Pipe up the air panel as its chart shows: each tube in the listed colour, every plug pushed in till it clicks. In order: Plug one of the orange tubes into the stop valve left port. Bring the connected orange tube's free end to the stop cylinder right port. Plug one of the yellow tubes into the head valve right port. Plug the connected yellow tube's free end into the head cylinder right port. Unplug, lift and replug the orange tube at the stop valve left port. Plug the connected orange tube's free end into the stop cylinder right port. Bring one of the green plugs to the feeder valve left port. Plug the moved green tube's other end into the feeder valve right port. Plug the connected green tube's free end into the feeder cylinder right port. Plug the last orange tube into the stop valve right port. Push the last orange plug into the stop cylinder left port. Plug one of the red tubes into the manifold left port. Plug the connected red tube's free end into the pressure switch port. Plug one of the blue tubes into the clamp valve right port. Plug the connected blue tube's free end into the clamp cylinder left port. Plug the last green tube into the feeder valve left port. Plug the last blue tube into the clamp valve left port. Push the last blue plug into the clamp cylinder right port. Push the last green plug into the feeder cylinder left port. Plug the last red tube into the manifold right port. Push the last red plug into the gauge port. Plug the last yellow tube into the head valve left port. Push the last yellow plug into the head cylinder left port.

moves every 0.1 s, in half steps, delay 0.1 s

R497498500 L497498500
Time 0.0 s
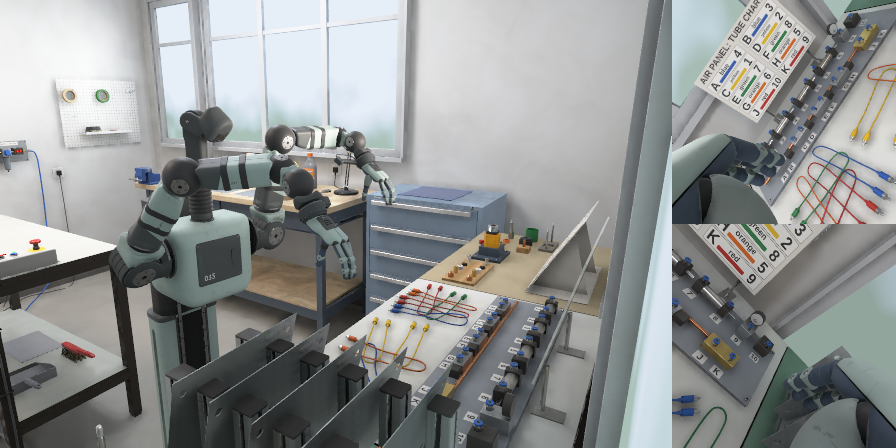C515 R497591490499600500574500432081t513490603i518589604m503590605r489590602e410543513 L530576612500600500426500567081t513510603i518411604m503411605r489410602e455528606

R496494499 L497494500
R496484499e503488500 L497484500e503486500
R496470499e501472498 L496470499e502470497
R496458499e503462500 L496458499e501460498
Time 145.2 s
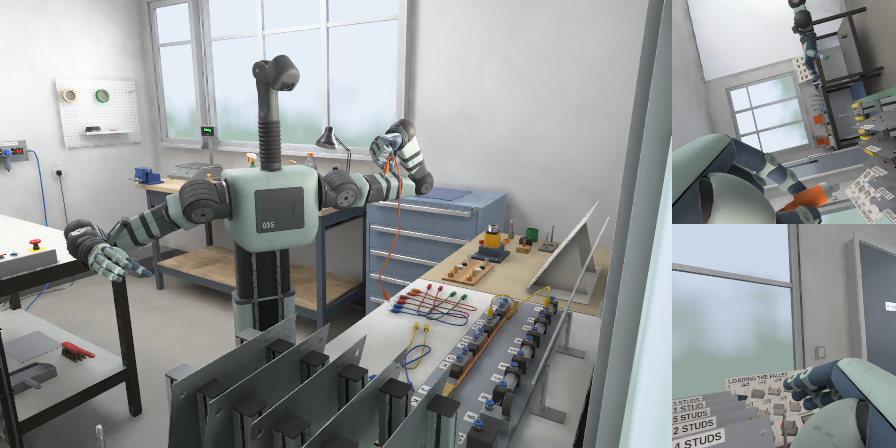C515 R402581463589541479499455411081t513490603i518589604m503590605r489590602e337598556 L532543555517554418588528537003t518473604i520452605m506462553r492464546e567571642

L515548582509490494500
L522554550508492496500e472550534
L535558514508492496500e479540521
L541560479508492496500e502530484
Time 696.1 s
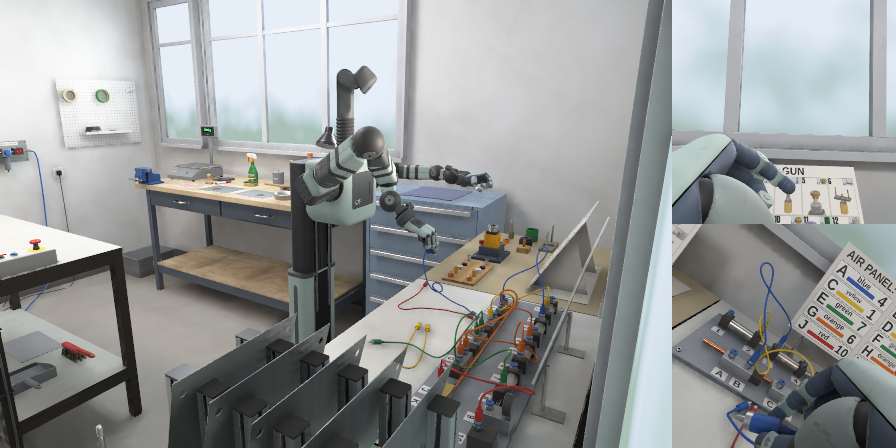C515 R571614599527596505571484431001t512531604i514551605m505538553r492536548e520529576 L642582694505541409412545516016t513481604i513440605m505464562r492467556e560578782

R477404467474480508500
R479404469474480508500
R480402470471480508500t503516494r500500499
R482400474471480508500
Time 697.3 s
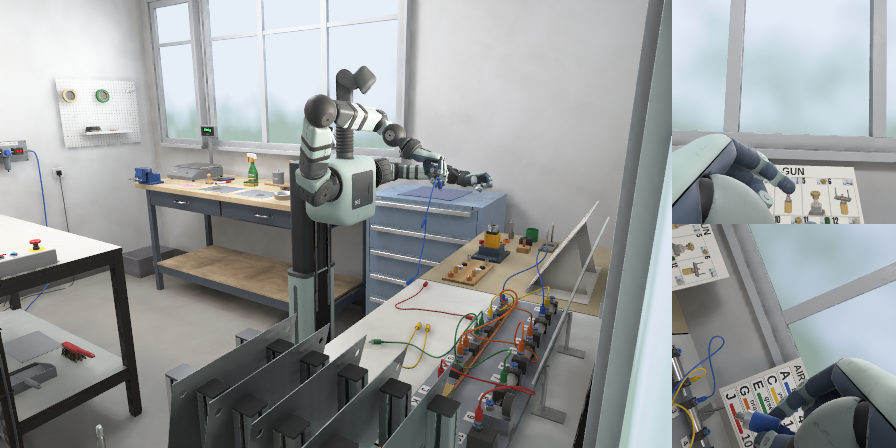C515 R576561592519592466592471473001t513530604i514551605m505538553r492536547e487508583 L642582694505541409412545516016t513481604i513440605m505464562r492467556e561578782

R523500510
hold
Rt503516493
hold
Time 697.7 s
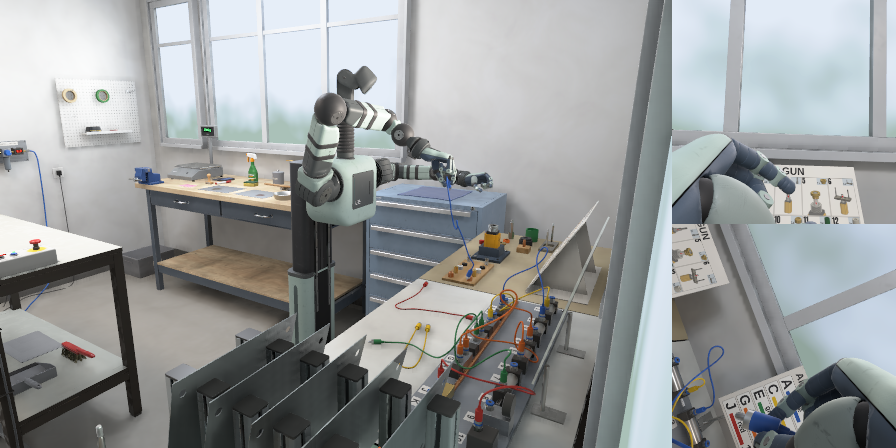C515 R581561594519592466592471473001t513530604i514551605m505538553r492536547e493507586 L642582694505541409412545516016t513481604i513440605m505464562r492467556e561578782

hold
hold
hold
hold
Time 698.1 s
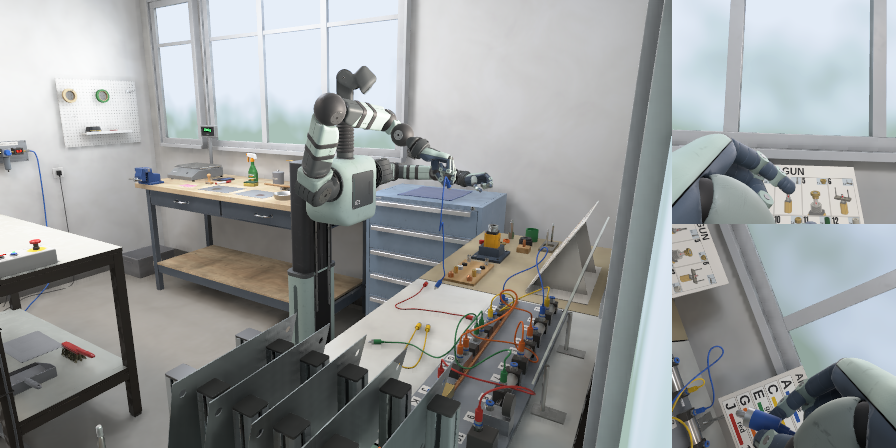C515 R581561594519592466592471473001t515531604i514551605m505538553r492536547e493507586 L642582694505541409412545516016t513481604i513440605m505464562r492467556e561578782

R496498499
hold
hold
hold
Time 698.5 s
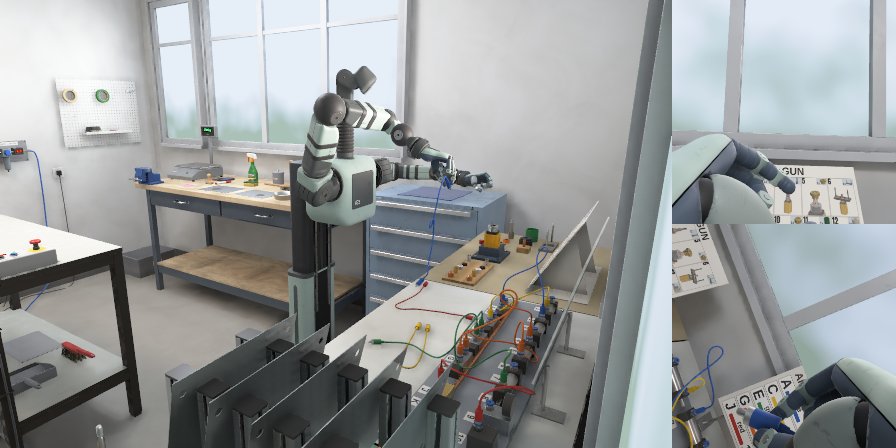C515 R581561594519592466592471473001t515531604i514551605m505538553r492536547e493507586 L642582694505541409412545516016t513481604i513440605m505464562r492467556e561578782

hold
hold
Rt501515495
hold
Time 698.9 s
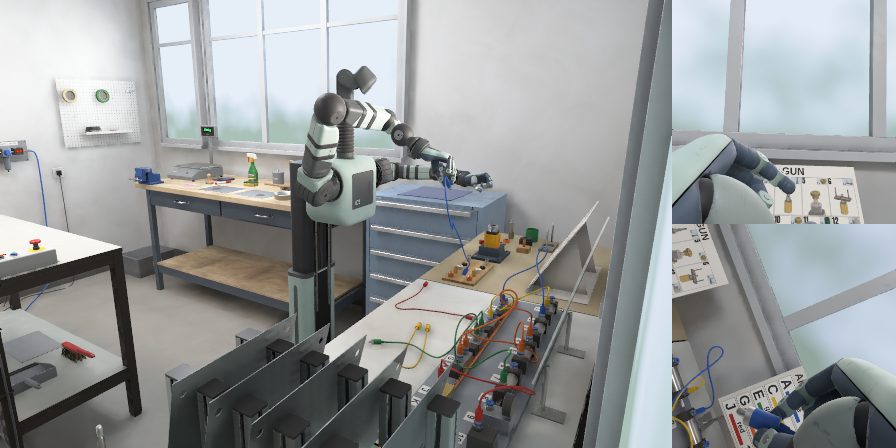C515 R581561595519592466592471473001t515531604i514551605m505538553r492536547e493507586 L642582694505541409412545516016t513481604i513440605m505464562r492467556e561578782

hold
hold
hold
hold
